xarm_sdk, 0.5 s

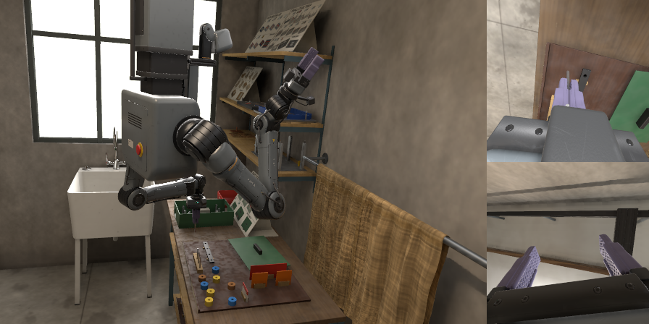R 394 -308 963, 26 -46 85, 53 80 27, 94. L 333 329 143, 0 0 -100, 96 -28 0, 5. Base. Camera -490 -1187 914, 57 79 -25, 82 -57 8
right.set_servo_cartesian([394.4, -307.5, 963.0, 17.5, 26.9, -25.4])
right.set_gripper_position(850)
left.set_servo_cartesian([333.4, 328.6, 142.9, 180.0, 0.2, 73.5])
left.set_gripper_position(42)
base.move(0.0, 0.0, 0.0)

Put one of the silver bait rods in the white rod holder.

left.set_servo_cartesian([382.1, 444.9, 157.1, 180.0, -0.1, 73.5])
left.set_gripper_position(3)
base.move(0.1, 0.0, 0.0)
